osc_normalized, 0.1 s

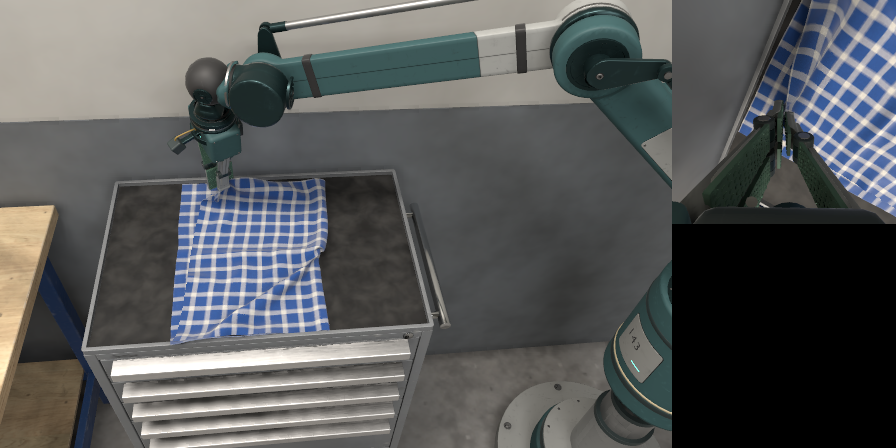R 1079 -353 83, 3 -17 -98, -43 89 -17, 2. Camera 963 621 1014, -10 -66 -74, -99 11 4

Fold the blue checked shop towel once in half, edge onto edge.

[0.037, -0.032, -0.002, -0.011, -0.014, -0.107, 1.00]
